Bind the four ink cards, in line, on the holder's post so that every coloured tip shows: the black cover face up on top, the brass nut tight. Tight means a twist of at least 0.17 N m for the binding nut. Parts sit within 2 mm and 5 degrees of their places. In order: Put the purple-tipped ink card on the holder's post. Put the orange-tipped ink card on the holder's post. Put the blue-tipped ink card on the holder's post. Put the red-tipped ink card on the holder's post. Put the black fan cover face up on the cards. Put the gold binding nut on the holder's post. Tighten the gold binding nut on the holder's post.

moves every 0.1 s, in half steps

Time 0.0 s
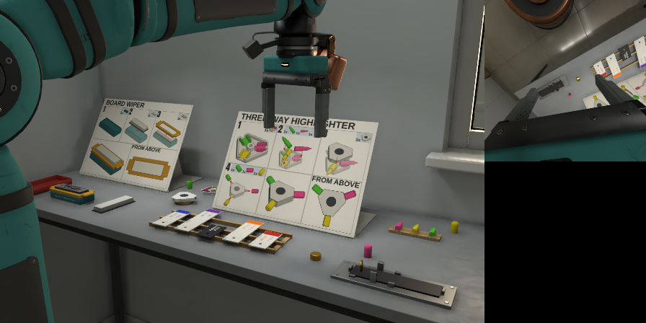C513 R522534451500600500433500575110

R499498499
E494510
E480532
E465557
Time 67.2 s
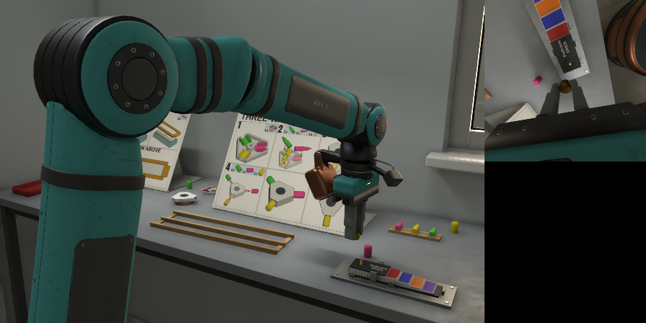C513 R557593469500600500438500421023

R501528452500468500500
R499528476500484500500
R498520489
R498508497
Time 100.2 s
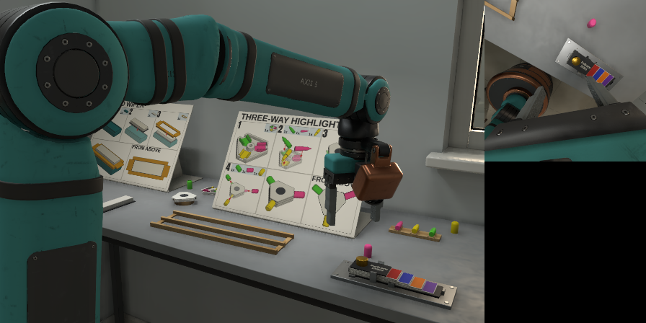C513 R552579456500600500597500523080

done
